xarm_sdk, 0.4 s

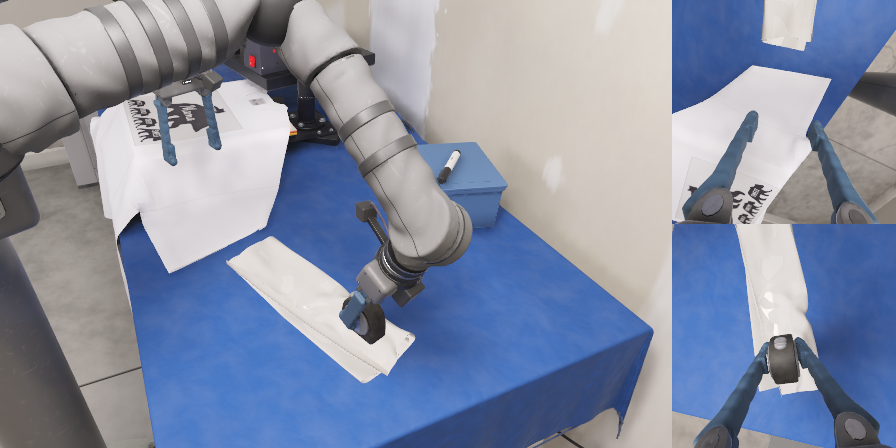R 435 -393 75, 1 44 -90, 100 -2 0, 31. L 420 50 198, 0 0 -100, -100 3 0, 80. Camera 7 -785 664, 56 59 -59, 73 -69 1
right.set_servo_cartesian([435.4, -393.5, 74.5, 179.9, -26.2, 88.7])
right.set_gripper_position(211)
left.set_servo_cartesian([420.1, 50.0, 197.7, -179.9, -0.1, -91.8])
left.set_gripper_position(548)

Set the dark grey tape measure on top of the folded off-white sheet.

right.set_servo_cartesian([436.0, -397.7, 51.4, 179.8, -26.0, 88.7])
right.set_gripper_position(1)
left.set_servo_cartesian([420.0, 50.1, 197.7, -180.0, -0.1, -91.8])
